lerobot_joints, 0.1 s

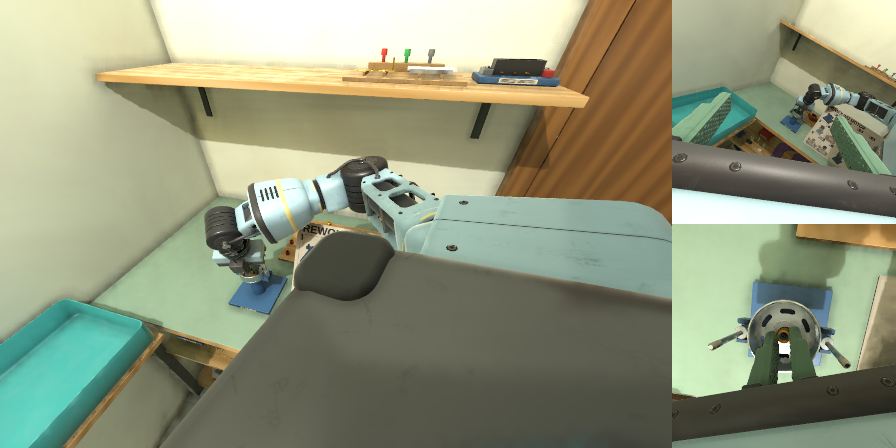R joints 89 52 -92 97 -118 83 106, 508 -352 113, 16 -26 -95, -84 -55 0, 14. L joints 3 43 65 137 -56 75 -7, 274 349 470, 62 -78 -7, -75 -62 21, 110. Torso joints 494. Base. Head -61 39. Camera 86 -75 630, 38 -68 -63, -87 -49 0
{"right_j1.pos": 88.9, "right_j2.pos": 51.8, "right_j3.pos": -91.9, "right_j4.pos": 97.0, "right_j5.pos": -117.9, "right_j6.pos": 83.0, "right_j7.pos": 106.1, "right_grip.pos": 12, "left_j1.pos": 3.5, "left_j2.pos": 42.8, "left_j3.pos": 64.9, "left_j4.pos": 137.4, "left_j5.pos": -55.6, "left_j6.pos": 75.1, "left_j7.pos": -6.8, "left_grip.pos": 100, "t1.pos": 494.5, "forward.pos": 0.0, "left.pos": 0.0, "turn_left.pos": 0.0, "pan.pos": -60.9, "tilt.pos": 38.7}

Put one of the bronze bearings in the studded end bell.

{"right_j1.pos": 88.3, "right_j2.pos": 51.5, "right_j3.pos": -92.1, "right_j4.pos": 96.6, "right_j5.pos": -118.4, "right_j6.pos": 82.4, "right_j7.pos": 106.2, "right_grip.pos": 6, "left_j1.pos": 3.5, "left_j2.pos": 42.8, "left_j3.pos": 64.9, "left_j4.pos": 137.3, "left_j5.pos": -55.6, "left_j6.pos": 75.1, "left_j7.pos": -6.8, "left_grip.pos": 100, "t1.pos": 494.5, "forward.pos": -0.1, "left.pos": -0.1, "turn_left.pos": 0.0, "pan.pos": -60.9, "tilt.pos": 38.7}
